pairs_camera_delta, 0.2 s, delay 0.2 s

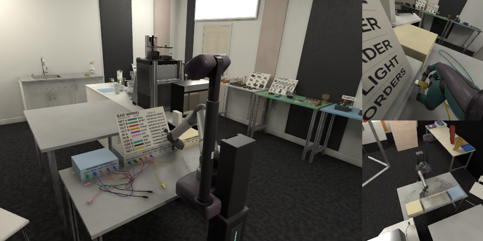R -44 236 1865, -25 75 61, 75 -25 61, 4, tips 18 34 106, 21 60 108, 6 45 62, -11 43 56, -22 42 51. Base. Camera 901, 4 -94 -34

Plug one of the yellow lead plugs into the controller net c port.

position x=-9 y=-5 z=+6 rotation rx=-0.3 ry=+2.9 rz=+1.0 grip=-4 thumb thumb_x=+4 thumb_y=+23 thumb_z=-13 index index_x=+2 index_y=-22 index_z=-16 middle middle_x=+0 middle_y=+0 middle_z=+0 ring ring_x=+0 ring_y=+0 ring_z=+0 little little_x=+0 little_y=+0 little_z=+0 | base forward=+0 left=+0 turn_left=+0.0
